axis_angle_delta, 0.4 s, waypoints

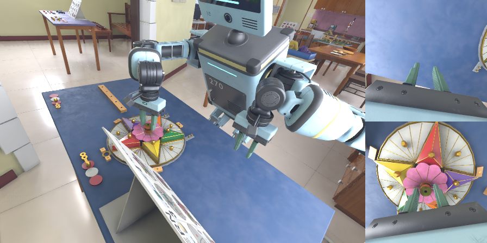R 546 2 70, 0 0 -100, 39 -92 0, 36. L 374 310 107, 0 0 -100, 10 -100 0, 34. Base. Camera 836 469 495, -58 -57 -58, -76 63 14

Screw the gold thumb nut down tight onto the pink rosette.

right rotation: 0.00 0.00 -1.00 0.5; gripper: 0.0
left position: 0.0 0.0 0.0
base: 0.0 0.0 0.0
